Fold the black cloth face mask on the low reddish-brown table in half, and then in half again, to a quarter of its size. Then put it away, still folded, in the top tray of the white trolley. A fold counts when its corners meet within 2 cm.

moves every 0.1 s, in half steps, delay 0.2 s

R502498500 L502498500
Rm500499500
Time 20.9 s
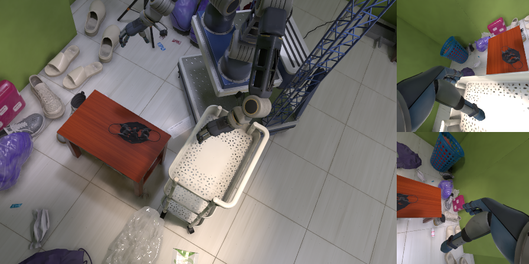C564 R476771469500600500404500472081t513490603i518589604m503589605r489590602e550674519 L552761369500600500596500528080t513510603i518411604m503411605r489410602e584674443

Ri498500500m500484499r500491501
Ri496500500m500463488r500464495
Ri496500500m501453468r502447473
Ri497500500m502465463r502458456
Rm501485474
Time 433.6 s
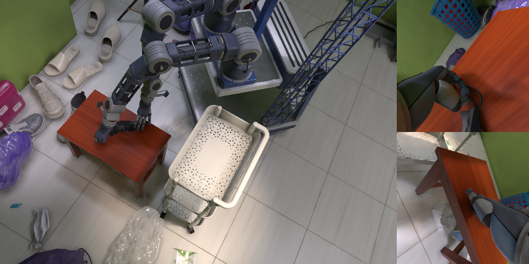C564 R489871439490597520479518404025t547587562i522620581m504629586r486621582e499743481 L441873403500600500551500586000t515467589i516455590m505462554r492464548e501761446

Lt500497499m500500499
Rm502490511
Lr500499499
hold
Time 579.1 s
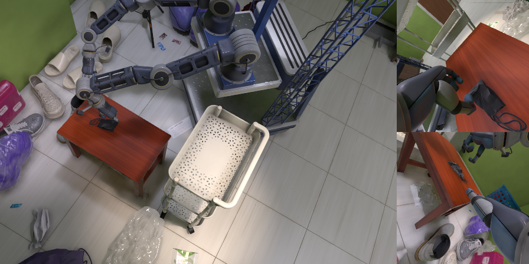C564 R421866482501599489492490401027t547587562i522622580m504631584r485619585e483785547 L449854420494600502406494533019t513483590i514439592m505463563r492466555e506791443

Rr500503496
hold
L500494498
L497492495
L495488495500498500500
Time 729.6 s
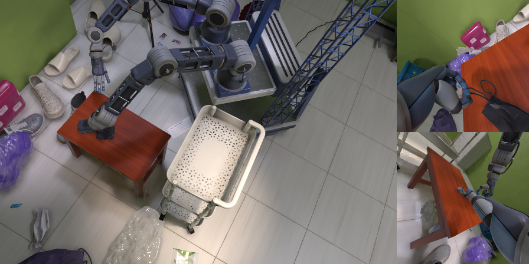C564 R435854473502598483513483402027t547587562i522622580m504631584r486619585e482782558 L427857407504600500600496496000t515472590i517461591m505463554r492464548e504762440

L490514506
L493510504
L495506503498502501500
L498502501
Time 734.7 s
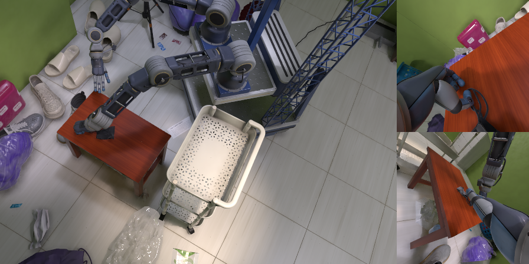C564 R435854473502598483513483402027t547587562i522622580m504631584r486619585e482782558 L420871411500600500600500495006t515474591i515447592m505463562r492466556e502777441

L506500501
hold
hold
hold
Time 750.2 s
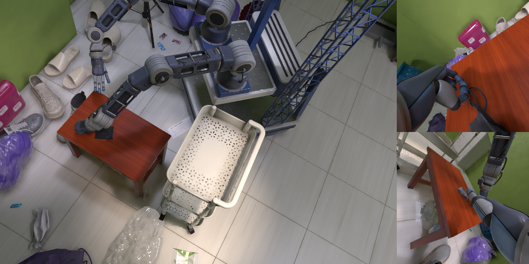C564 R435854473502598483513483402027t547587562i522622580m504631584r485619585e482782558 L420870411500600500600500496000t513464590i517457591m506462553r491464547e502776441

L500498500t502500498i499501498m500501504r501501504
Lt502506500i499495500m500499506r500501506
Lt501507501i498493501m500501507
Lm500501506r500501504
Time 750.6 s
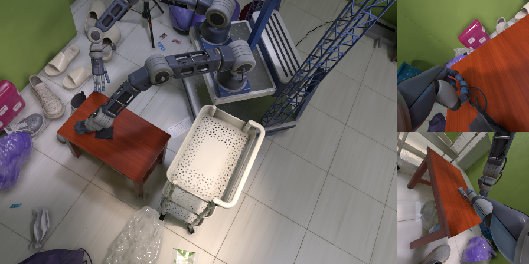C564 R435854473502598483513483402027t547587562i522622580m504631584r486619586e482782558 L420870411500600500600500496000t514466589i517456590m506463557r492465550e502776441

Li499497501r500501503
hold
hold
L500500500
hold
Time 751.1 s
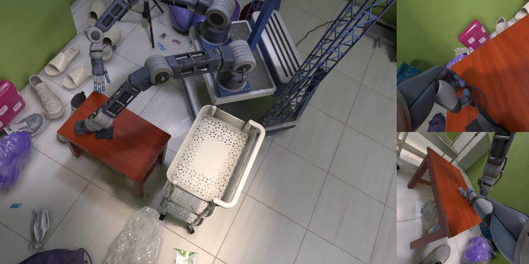C564 R435854473502598483513483402027t547587562i522622580m504631584r486619585e482782558 L420870411500600500600500496001t514471591i516450592m506464563r491466555e502776441

L500500500
L500500500
L500502502
hold
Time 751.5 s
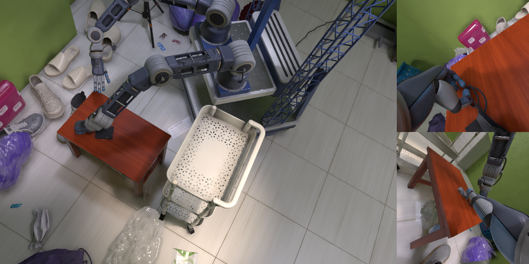C564 R435854473502598483513483402027t547587562i522622580m504631584r486619585e482782558 L420871411500600500600500496001t514471591i515450592m506464563r491466555e502777441

L500498500
hold
hold
L500500502500500502500
L500502502499500504500
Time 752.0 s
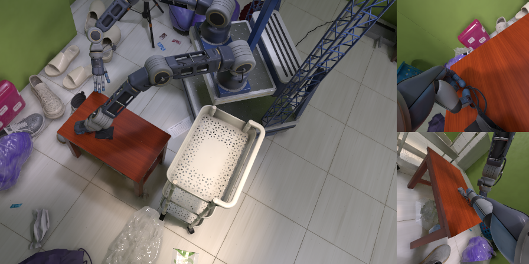C564 R435854473502598483513483402027t547587562i522622580m504631584r486619585e482782558 L420871411500600500600500496001t514471591i515450592m506464563r491466555e502777441

L500502502
hold
hold
hold
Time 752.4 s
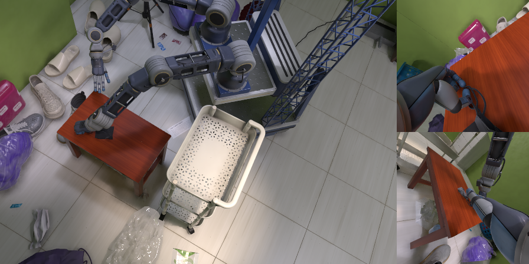C564 R435854473502598483513483402027t547587562i522622580m504631584r486619585e482782558 L419872411498600500600502496001t514471591i515450592m506464563r491466555e502777441

Rr500499500
Rr500502497 L502500500
L502502500
hold
L500502500
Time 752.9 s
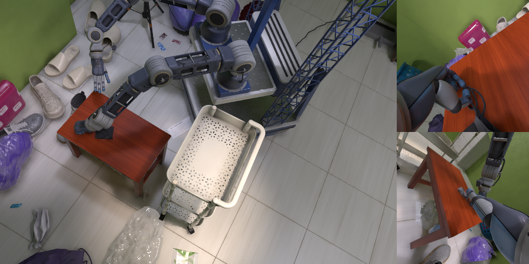C564 R435854473502598483513483402027t547587562i522622580m504631584r486618586e482782558 L419872411498600500600502496001t514471591i516450592m506464563r491466555e502778441

hold
Li499499500
hold
Lt501500500
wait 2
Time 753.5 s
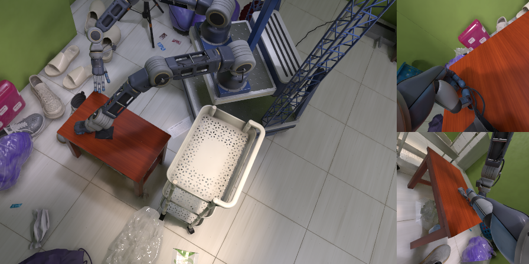C564 R435854473502598483513483402027t547587562i522622580m504631584r486619585e482782557 L419872411498600500600502496001t515471590i515451591m506464563r491466555e502778441

Lt500496500i500504501
hold
L502502500t500496500i501504500
Lt500497500i501505500
Lt500497500
Lt500497500i500504500
Lt500500499i500501499
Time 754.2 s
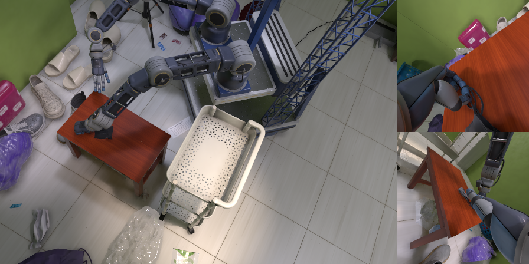C564 R435854473502598483513483402027t547587562i522622580m504631584r486619585e482782557 L419872411498600500600502496000t515467591i516456592m506464563r491466555e502778441

Lt500497498i500504498m500500498r500500499
Lt501496498i501504498m500500497r500500497
hold
Lt500496498m500500497
Lm500500497r500500498
Rr500499500 L504504501r500500498
Rr499502497 Lm500500497r500500498
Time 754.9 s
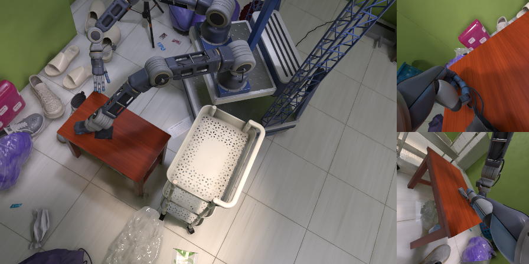C564 R435854473502598483513483402027t547587562i522622580m504631584r486619585e482782557 L419872411498600500600502496000t515467590i516456591m506464559r491466552e502778441

Lr500500498
Lr500499498
Rr500503496 Lm500499498
Rr500503496 Lt501494497i501506497r500499499
Lt501493497i501507497r500499499
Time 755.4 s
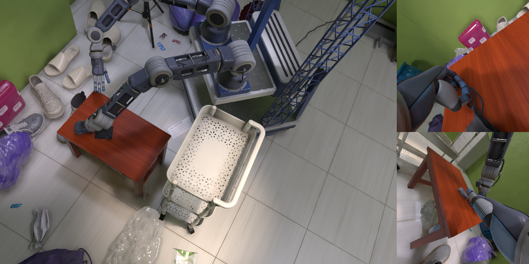C564 R435854473502598483513483402027t547587562i522622580m504631584r485619586e482782557 L419872411498600500600502496000t515467590i516456591m506463555r491465549e502778441

Lm500499499
Lr500499499
hold
Lm500500499
hold
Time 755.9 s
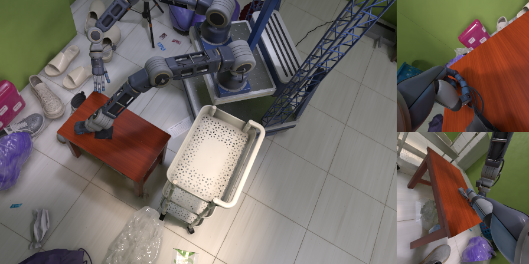C564 R435854473502598483513483402027t547587562i522622580m504631584r485619585e482782557 L419872411498600500600502496000t516467590i518456591m506462553r491464547e502778441

hold
L502498500
Rr500499500 L501496502i499506497
Rr500502497 L501494502t500494497
Rr500503496 L501490502502502500500i500505497
L502486500
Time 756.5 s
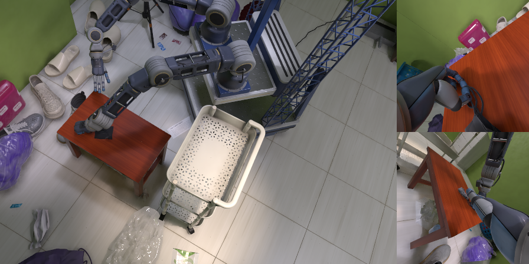C564 R435854473502598483513483402027t547587562i522622580m504631584r485618587e482782558 L419872411498600500600502496000t515467590i516456591m506462552r491464547e502778441

L502486500
L502484500
L502484500
L502482500
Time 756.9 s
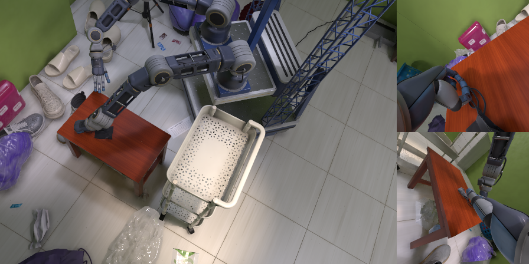C564 R435854473502598483513483402027t547587562i522622580m504631584r486619585e482782558 L420870412498600501600502495000t515467590i517456591m506462552r491464547e502775441

L502482500
L504484499
L504484499
L502484500
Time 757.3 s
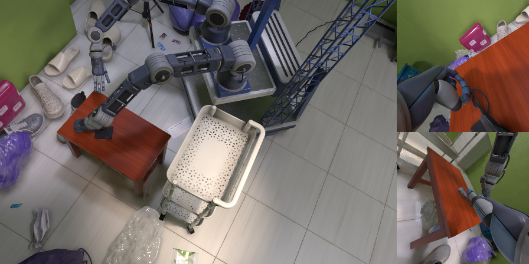C564 R435854473502598483513483402027t547587562i522622580m504631584r486619585e482782558 L420866412498600501600502495000t515467590i517456591m506462552r491464547e503772441

L502490500
L502496500
Rr500499500
Rr500502497
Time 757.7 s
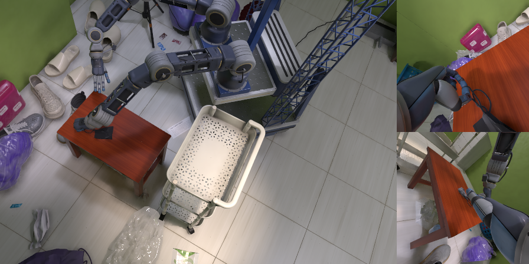C564 R435854473502598483513483402027t547587562i522622580m504631584r486619585e482782558 L420864412498600501600502495000t515467590i517456591m506462552r491464547e503770442

hold
Lt500495498
L500502500i499505498
L500506500t500496498i499504498
L498510500500498500500m500500501
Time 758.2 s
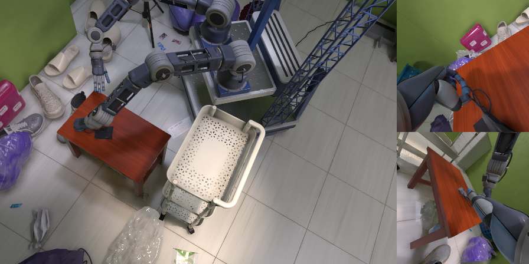C564 R435854473502598483513483402027t547587562i522622580m504631584r486619586e482782558 L420865412498600501600502495000t515467590i517456591m506462552r491464547e503771442

L498512500r500501500
L498514500r500501501
L498514500m500501501
L498512500
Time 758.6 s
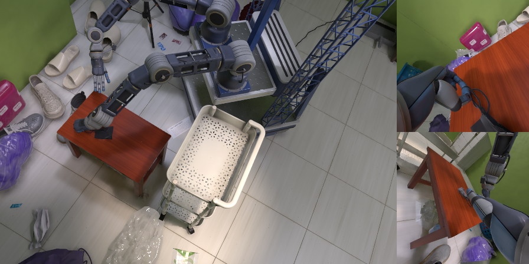C564 R435854473502598483513483402027t547587562i522622580m504631584r486619585e482782558 L419868411498600501600502496000t515467590i516456591m506462553r491464548e502774441

L498506500t500497498i501503498m500500501r500500501
L500506500m500500501
L502506500
L502504500i500503499
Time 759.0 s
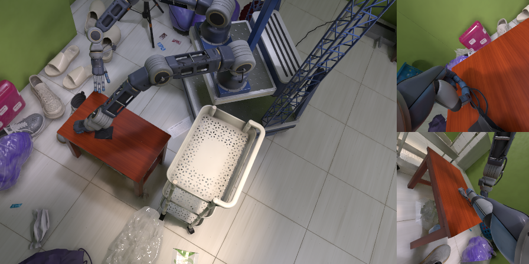C564 R435854473502598483513483402027t547587562i522622580m504631584r486619585e482782558 L419870411498600501600502496000t515467590i516456591m506463554r491464549e502777441

L500502500m500500501
hold
hold
L502498500
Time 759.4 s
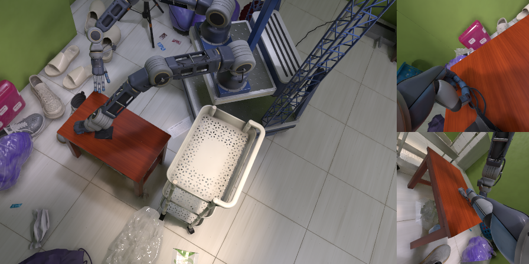C564 R435854473502598483513483402027t547587562i522622580m504631584r486619585e482782558 L419871411498600501600502496000t515467590i516456591m506463555r491464549e502778441

Lt500497499
hold
L500500500
hold
Rr500499500 L502500500
Rr500502497 L502500500
hold
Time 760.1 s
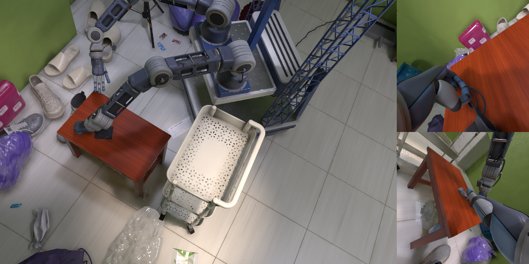C564 R435854473502598483513483402027t547587562i522622580m504631584r486619585e482782558 L419872411498600501600502496000t515467590i516456592m506463555r491464549e502778441

L500502500
hold
Rr499503496
hold
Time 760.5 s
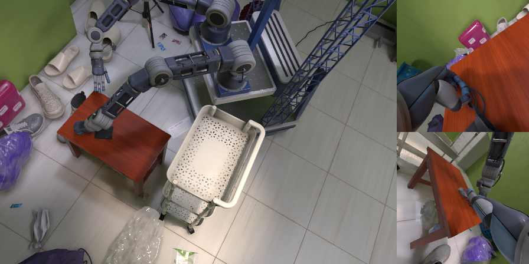C564 R435854473502598483513483402027t547587562i522622580m504631584r486619586e482782558 L419872411498600500600502496000t515467590i516456591m506463555r491464549e502779441

hold
L502502500t501494498i501505497
Lt501490495i502509494
Lt501489495i502510494m500500499r500500499
Lm500500498
L502502500t501490495r500499498
Lm500499498
hold
Rr500499500
Rr500502497
Rr500503496
